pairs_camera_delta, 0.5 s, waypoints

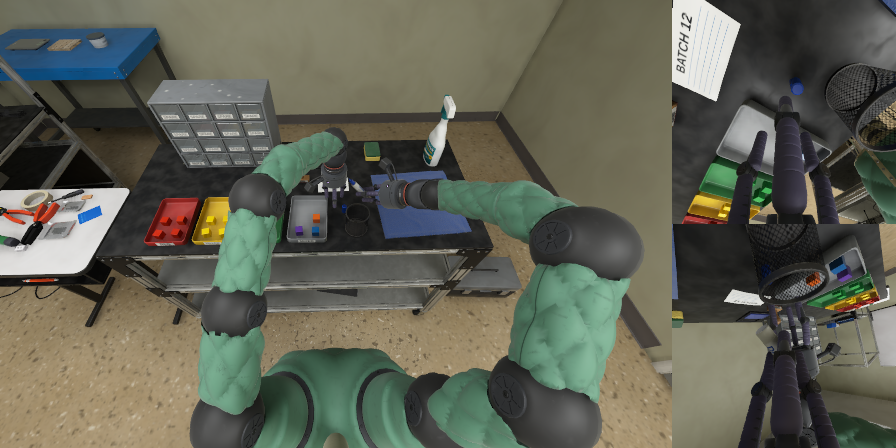R 89 -95 825, -67 -9 74, -41 87 -27, 25. L -6 -94 929, 0 57 82, 88 39 -27, 50. Camera 789, 0 -57 -82

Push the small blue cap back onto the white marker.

R: position x=-24 y=+17 z=-20 rotation rx=+8.3 ry=-13.9 rz=+16.8 grip=-25 | L: position x=+35 y=+1 z=+7 rotation rx=-0.1 ry=-0.6 rz=-0.5
